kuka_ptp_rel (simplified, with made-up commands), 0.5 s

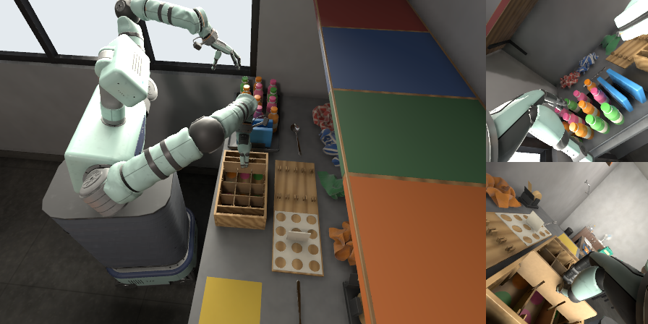R joints 134 17 -111 75 -117 143 -67, 500 -32 894, -2 -18 -98, -16 -97 18, 0, tips 14 34 103, 18 43 105, 6 44 104. L joints 53 134 -17 123 133 -66 52, 446 341 1052, 0 0 -100, -100 0 0, 81, tips 13 10 103, 18 -89 104, 3 -90 105. Torso joints 125. Base. Camera 450 -633 1645, 5 63 -77, 100 -6 1

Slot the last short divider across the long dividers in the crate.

R: PTP_REL {A1 -2.43, A2 -0.49, A3 0.53, A4 0.26, A5 -0.45, A6 -1.60, A7 2.68}
